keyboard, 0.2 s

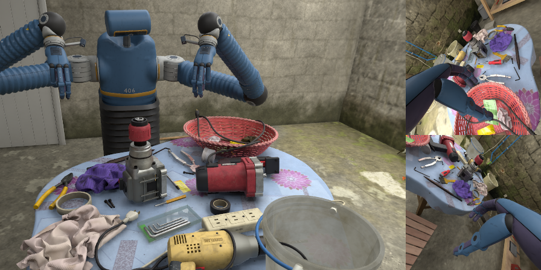R -472 271 1016, -5 100 0, 44 2 -90, 77, tips 15 -8 144, 24 84 142, 6 84 142, -9 31 70. L 3 248 1034, 3 100 4, 15 -4 99, 76, tips 15 8 144, 24 -84 142, 6 -84 142, -9 -31 70. Camera 1203, 2 38 93, 100 -4 0

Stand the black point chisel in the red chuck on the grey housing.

R> d40 f4 s27 q3 j1 x18 thumb 0 5 1 index 0 -7 0 middle 0 -8 0 L> a23 f8 s2 i1 e8 x18 thumb 0 -5 1 index 0 7 0 middle 0 7 0
